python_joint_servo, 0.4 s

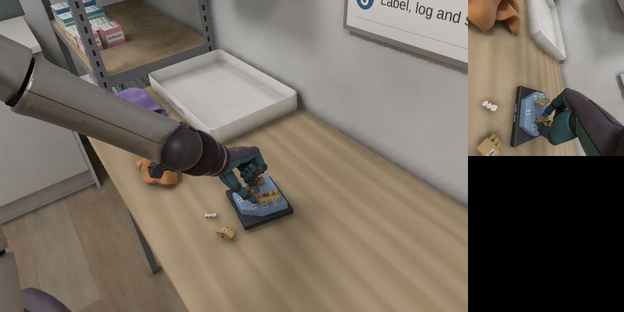R joints -55 35 -52 119 -60 -13 47, 543 58 58, 20 -39 -90, 88 47 0, 3, tips 15 33 124, 16 58 126, 6 44 69, -10 41 60, -21 40 54. Torso joints 678. Camera 134 -365 604, 53 60 -60, 68 -72 -12
arm.servo_j([-0.959, 0.610, -0.905, 2.079, -1.049, -0.234, 0.817])
arm.gripper.move(0.003)
arm.move_thumb(0.015, 0.033, 0.124)
arm.move_index(0.016, 0.058, 0.126)
arm.move_middle(0.006, 0.044, 0.069)
arm.move_ring(-0.010, 0.041, 0.060)
arm.move_little(-0.021, 0.040, 0.054)
torso.move(0.678)

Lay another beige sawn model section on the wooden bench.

arm.servo_j([-0.991, 0.480, -1.098, 2.233, -1.053, -0.376, 0.543])
arm.gripper.move(0.000)
arm.move_thumb(0.016, 0.041, 0.122)
arm.move_index(0.017, 0.051, 0.123)
arm.move_middle(0.006, 0.044, 0.066)
arm.move_ring(-0.010, 0.042, 0.058)
arm.move_little(-0.021, 0.041, 0.052)
